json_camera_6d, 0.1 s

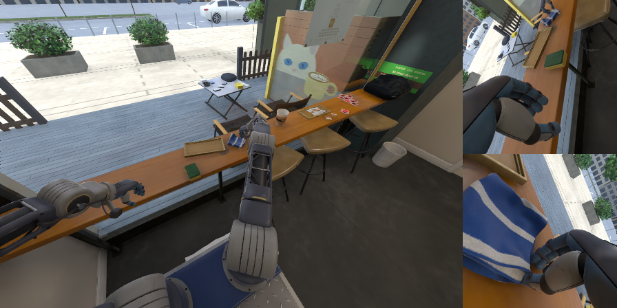R 88 -119 1092, 7 62 78, -74 -49 46, 16, tips 12 24 105, 17 53 106, 4 53 105, -11 52 102. L -344 162 563, 0 70 72, -23 70 -68, 28, tips 12 -19 104, 18 -60 105, 3 -59 105, -10 -60 102. Head -28 46. Camera 713, 0 -70 -72
{"right": {"position": [0.088, -0.119, 1.092], "rotation": [-0.670, 0.608, -0.426, -0.739, -0.490, 0.463], "gripper": 0.016, "thumb": [0.012, 0.024, 0.105], "index": [0.017, 0.053, 0.106], "middle": [0.004, 0.053, 0.105], "ring": [-0.011, 0.052, 0.102]}, "left": {"position": [-0.344, 0.162, 0.563], "rotation": [0.973, 0.165, -0.162, -0.231, 0.697, -0.679], "gripper": 0.028, "thumb": [0.012, -0.019, 0.104], "index": [0.018, -0.060, 0.105], "middle": [0.003, -0.059, 0.105], "ring": [-0.010, -0.060, 0.102]}, "head": [-0.497, 0.797]}

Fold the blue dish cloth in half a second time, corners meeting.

{"right": {"position": [0.088, -0.117, 1.092], "rotation": [-0.670, 0.608, -0.427, -0.739, -0.488, 0.465], "gripper": 0.004, "thumb": [0.013, 0.034, 0.102], "index": [0.017, 0.046, 0.104], "middle": [0.004, 0.049, 0.104], "ring": [-0.011, 0.046, 0.102]}, "left": {"position": [-0.344, 0.162, 0.563], "rotation": [0.973, 0.166, -0.162, -0.232, 0.696, -0.680], "gripper": 0.028, "thumb": [0.012, -0.019, 0.104], "index": [0.018, -0.060, 0.105], "middle": [0.003, -0.060, 0.106], "ring": [-0.010, -0.060, 0.102]}, "head": [-0.497, 0.797]}
